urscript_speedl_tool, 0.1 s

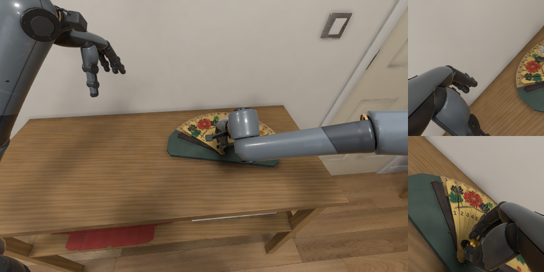R 68 490 445, 1 100 3, -17 -3 99, 11, tips 23 36 121, 25 65 125, 6 62 125, -13 40 67. L -249 223 425, 0 100 0, -14 0 -99, 96, tips 17 13 122, 29 -106 123, 6 -107 125, -18 -107 121. Base. Head 8 45. Camera 568, 0 71 70, 100 0 0

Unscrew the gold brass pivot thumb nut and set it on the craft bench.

speedl(in_tool([-0.006, 0.010, 0.000, 0.00, -0.01, 0.35]), a=5) # right
rq_move(217) # right
set_thumb([0.004, -0.028, 0.003]) # right
set_index([0.001, 0.018, 0.001]) # right
set_middle([0.000, 0.000, 0.000]) # right
set_ring([0.000, 0.000, 0.000]) # right
speedl(in_tool([0.000, 0.000, 0.000, 0.00, 0.00, 0.00]), a=5) # left
rq_move(0) # left
set_thumb([0.000, 0.000, 0.000]) # left
set_index([0.000, 0.000, 0.000]) # left
set_middle([0.000, 0.000, 0.000]) # left
set_ring([0.000, 0.000, 0.000]) # left
set_base([0.000, 0.000, 0.00])
set_head([0.00, 0.00])
